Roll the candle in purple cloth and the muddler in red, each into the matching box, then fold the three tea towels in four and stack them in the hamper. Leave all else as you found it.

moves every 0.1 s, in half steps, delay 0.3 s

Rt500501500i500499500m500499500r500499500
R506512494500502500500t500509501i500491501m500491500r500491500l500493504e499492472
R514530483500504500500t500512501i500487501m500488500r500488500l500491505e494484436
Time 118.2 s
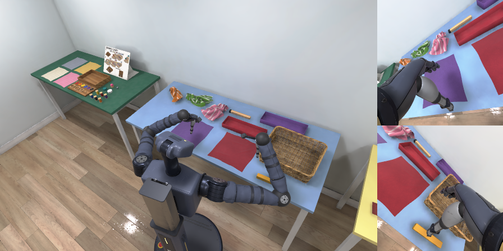C544 R582779473500600500541500591096t515488623i521606624m504606625r487607622l472604602e591784395 L484789543500600500459500409096t515512623i521394624m504394625r487393622l472396602e405781530

R519542474500504500500t500515501i500486501m500488500r500488500l501491504e489494428
R521546473500504500500t500513500i500488500m500488500r500488500l501490504e485526449
R521550473500506500500t500507500i500496500m500493500r500493500e481556471
R528560468500508500500t500510500i500495500r500493500l500493501e471582478
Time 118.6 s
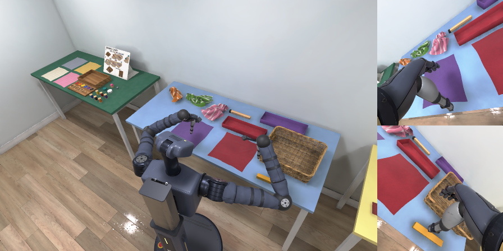C544 R584783470500600499543500590082t515498624i521594625m504596625r488596622l472597606e590783388 L484789543500600500459500409096t515512623i521394624m504394625r487393622l472396602e405781530

R532570461500508500500t500503500i500498500m500498500r500498500l500498500
R534576455500508500500t500509500i500496500m500497500r500497500l500498500
R536578454499508499500t501523496i500488499m500492499r500498500
R532574458499508499500t500501500i500499500m500499500
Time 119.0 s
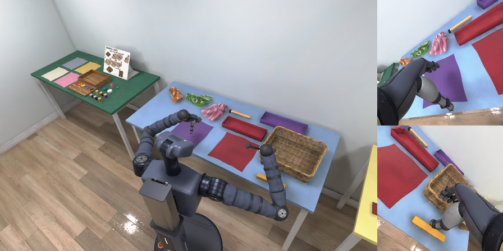C544 R589795464500600500547500588061t515511625i521585626m504588625r488586622l473586609e586793380 L484789543500600500459500409096t515512623i521394624m504394625r487393622l472396602e405781530

R529568461499508499500t500491500m500499500
R526558467499508499500
R521548473499506499500
R512528484
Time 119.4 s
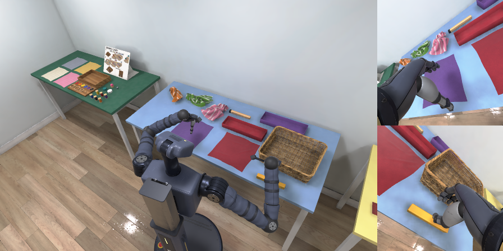C544 R596811454500600501552500585045t515521624i521579625m504583625r488584622l473586609e574812374 L484789543500600500459500409096t515512623i521394624m504394625r487393622l472396602e405781530

hold
hold
hold
R500500500
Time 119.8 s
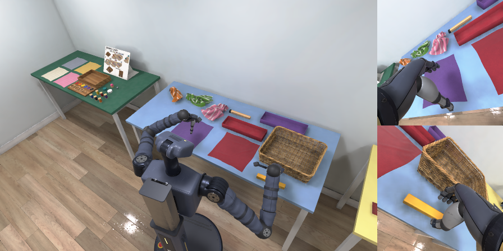C544 R600819450500600500555500584057t515511624i521583626m504583625r488584622l473586610e566820370 L484789543500600500459500409096t515512623i521394624m504394625r487393622l472396602e405781530

R500502500
R500510500
R500520500
R500530500
R501534501
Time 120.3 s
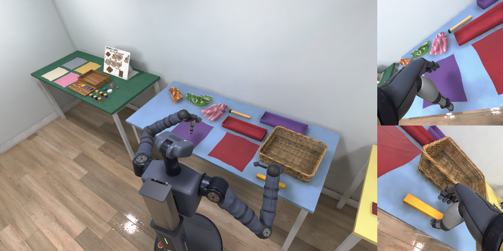C544 R600819450500600500555500584057t515511624i521583626m504583625r488584622l473586610e566819370 L484789543500600500459500409096t515512623i521394624m504394625r487393622l472396602e405781530

R501538501
R500538500
R500534500
R500526500
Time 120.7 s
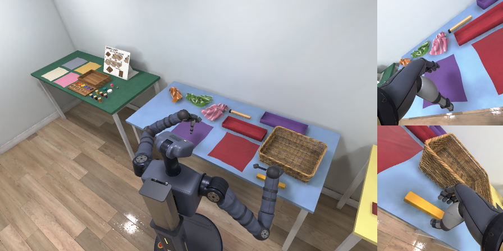C544 R600825450500600500555500584057t515511624i521583626m504583625r488584622l473586610e563822369 L484789543500600500459500409096t515512623i521394624m504394625r487393622l472396602e405781530

R500516500
hold
hold
hold
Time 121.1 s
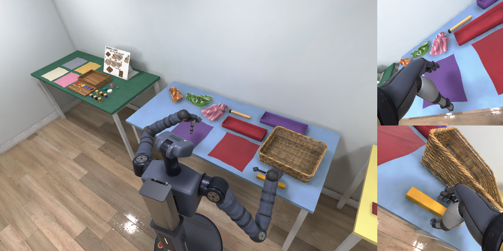C544 R600832450500600500555500584057t515511624i521583626m504583625r488584622l473586610e559825368 L484789543500600500459500409096t515512623i521394624m504394625r487393622l472396602e405781530

Rt500506500i500495500m500495500r500495500l500496500
hold
Ri500495500m500495500r500495500
Rt500504500i500495500m500495500r500495500l500497500
Rt500503500i500494500m500495500r500495500l500497500
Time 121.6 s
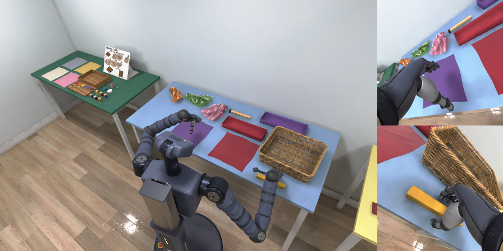C544 R600833450500600500555500584055t515512624i521582626m504582625r488582622l473584610e558825367 L484789543500600500459500409096t515512623i521394624m504394625r487393622l472396602e405781530

Rt500503500i500494500m500495500r500495500l500497500
Rt500503500i500494500m500495500r500495500l500497500
Rt500503500i500494500m500495500r500495500l500497500
Rt500503500i500494500m500495500r500495500l500497500
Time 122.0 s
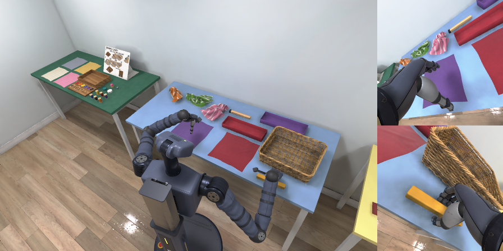C544 R600833450500600500555500584041t515518624i521574626m504575625r488576622l473580610e559825367 L484789543500600500459500409096t515512623i521394624m504394625r487393622l472396602e405781530

Rt500503500i500494500m500495500r500495500l500497500
Rt500503500m500495500r500495500l500497500
Rt500504500i500500499m500495500r500495500l500496500
Rt500499500m500495500r500495500l500496500
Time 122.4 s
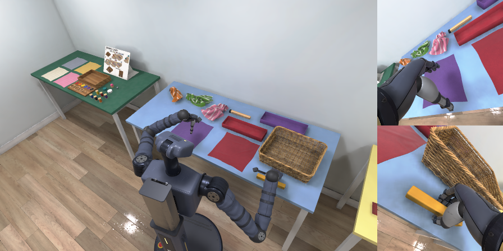C544 R600833450500600500555500584031t515522624i521567626m504568625r488569622l473576610e559825367 L484789543500600500459500409096t515512623i521394624m504394625r487393622l472396602e405781530

Rt500503499i500496499m500500499r500493500l500492500
Rt500511498i500492499m500499499r500498499l500488500
Rt501520495i500489497m500498498r500497499
Rt501521495i499490497m500496499r500495498
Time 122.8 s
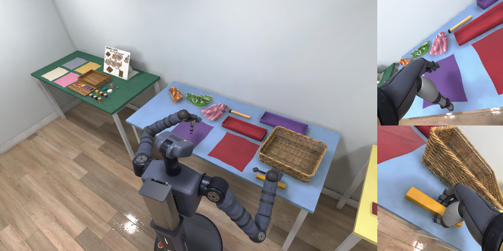C544 R600833450500600500555500584026t515523624i521565625m504564626r488564622l473571610e559825367 L484789543500600500459500409096t515512623i521394624m504394625r487393622l472396602e405781530

Ri499488497m500495499r500496499
Rr501496499l501498499
hold
hold
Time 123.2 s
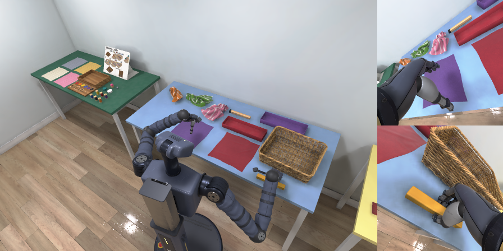C544 R600833450500600500555500584023t516524624i521562625m504563624r487562622l472561610e559825367 L484789543500600500459500409096t515512623i521394624m504394625r487393622l472396602e405781530

R497478500 L492500500
R494452497t501521494i500489496l499500500 L482500502e475490501
R491434497 L473500502e467486499
R487432499 L470498502e462484499
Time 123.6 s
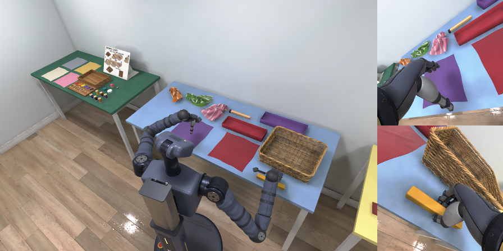C544 R600833450500600500555500584023t516524624i521562626m504562625r488561622l473560609e559825367 L484789543500600500459500409096t515512623i521394624m504394625r487393622l472396602e405781530

R484440502 L470500502e458480498
R485452505 L469500503e457478495
R482464510499498501500 L468500502e459486494
R475472515499496501500t499520495i499487496l501500500 L465500502
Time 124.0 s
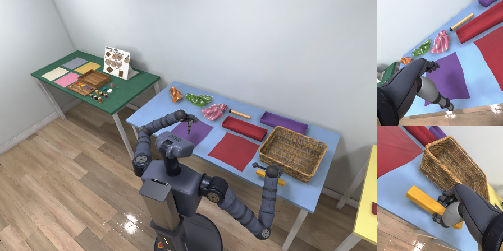C544 R598819450501600500555500584023t516524624i521562626m504562625r488561622l472560609e565821369 L479789543500600500459500409096t515512623i521394624m504394625r487393622l472396602e399779530

R471476519501496501500 L465502502
R465476525501496501500 L465500502
R457478533500494500500 L463502504
R451478539500494500500 L462504502
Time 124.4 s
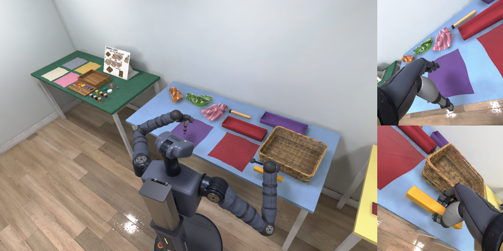C544 R594812452500600500554500584023t516524624i521562626m504562625r488561622l472560609e570816372 L472789544500600500459500409096t515512623i521394624m504394625r487393622l472396602e390776528

R444480546500496500500 L463506504
R439482552500496500500 L463506504
R433484558501494501500 L465506502
R431486564501494501500 L463506501
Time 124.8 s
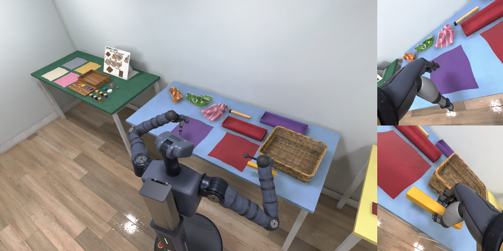C544 R584808460500600500550500586023t516524625i521562626m504562625r488561622l473560609e576811376 L464789544500600500459500409096t515512623i521394624m504394625r487393622l472396602e382777526

R428488567501496501500 L466506501
R426488571501496501500e516486604 L468508502
R422490575501496501500e509484614 L470508502
R420492578501496501500e502478616 L470508502
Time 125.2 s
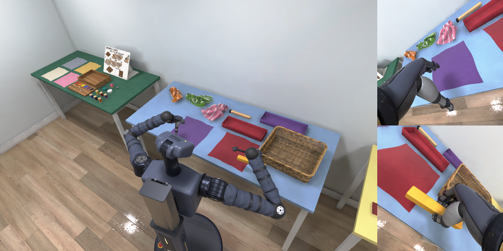C544 R570805472500600499547501588023t516524625i521562626m504562625r488561622l473560609e585800386 L456791545500600500459500409096t515512623i521394624m504394625r487393622l472396602e374778523

R420492578500496500500e495472617 L472508501
R421494577500496500500e491464608 L475508501
R425496572501496501500e486458595 L477508500
R431496569501496501500e481462587 L479506499
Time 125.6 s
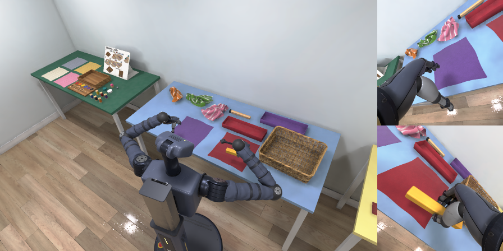C544 R553803489499600499545501589023t516524625i521562626m504562625r488561622l473560609e587797410 L450792545500600500459500409096t515512623i521394624m504394625r487393622l472396602e367778519

R438496565503496500500e472472581 L483506498
R445498558e474472567 L486506500
R464500535500498500500e484480540 L492504500
hold
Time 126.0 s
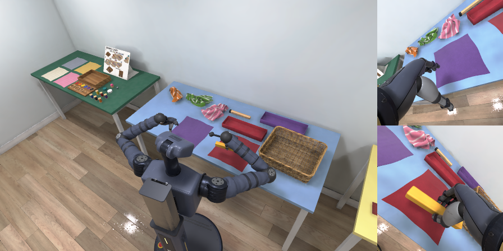C544 R538802505499600499543501590023t516524625i521562626m504562625r488561622l473560609e584788432 L445794545500600500459500409096t515512623i521394624m504394625r487393622l472396602e361778516

hold
R503500497501500501500
hold
Rt499520494i499487495r500498499 B500500503
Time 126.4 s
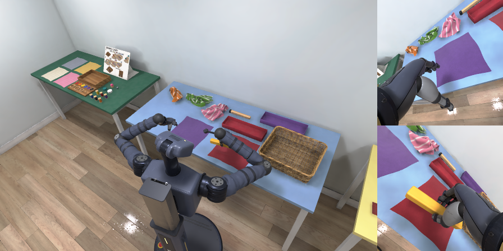C544 R532802511500600499541501591023t516524625i521562626m504562625r488561622l473560609e580784442 L443795545500600500459500409096t515512623i521394624m504394625r487393622l472396602e359778514

B500500510
B500500519
B500500527
R496498501 L497500500 B500500534
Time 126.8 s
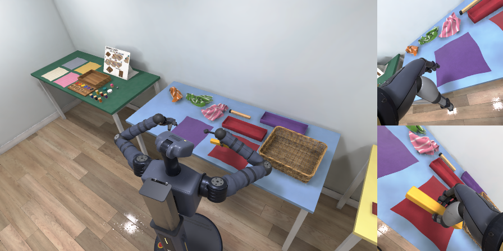C544 R532802511499600500541500591023t516524624i521562626m504562625r488561622l473560609e581785442 L443795545500600500459500409096t515512623i521394624m504394625r487393622l472396602e359778514

B500500541
L497500500 B500500548
B500500554
L499498499 B500500560
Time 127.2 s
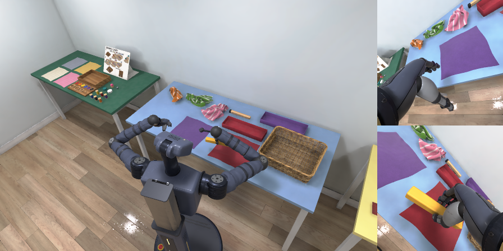C544 R522802518499600500533500594023t515524624i520562625m504562625r488561622l473560609e578785451 L431795544500600500467500406096t515512623i521394624m504394625r487393622l472396602e351778507

L499498499 B500500565
B500500570
L499500499 B500500574
R497498500 B500500578
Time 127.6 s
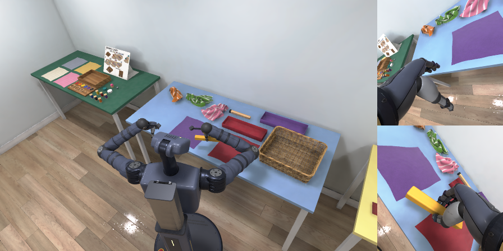C544 R503802528499600500517500599023t515524624i520562625m504562625r488561622l473560609e569785471 L409795539500600500483500401096t515512623i521394624m504394625r487393622l472396602e337778490

Rm501496498r500499500 B500500580
B500500582
B500500584
B500500585
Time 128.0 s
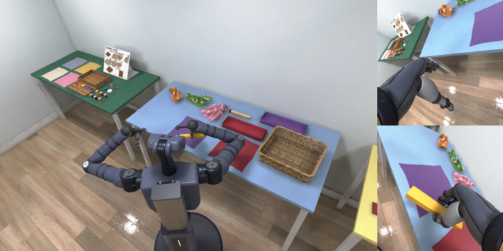C544 R475802537500600500494500600023t515524624i520562625m504562625r488561622l473560609e553785495 L380795526500600500506500400096t515512623i521394624m504394625r487393622l472396602e322778462

B500500585
B500500584
B500500582
B500500579
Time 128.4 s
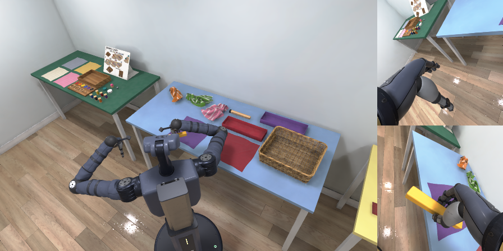C544 R442802538500600499470500595023t515524624i520562625m505562625r487562622l473560609e528785518 L354795504500600500531500405096t515512623i521394624m504394625r487393622l472396602e313778429

B500500576
B500500573
B500500568
B500500563
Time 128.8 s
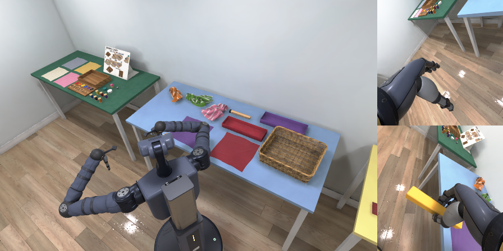C544 R411802532500600499448500585023t515524624i520562625m505562625r487562622l473560609e499785533 L333795478500600500553500415096t515512623i521394624m504394625r487393622l472396602e312778394

R503498500 B500500557
B500500551
B500500544
R501500501 B500500537
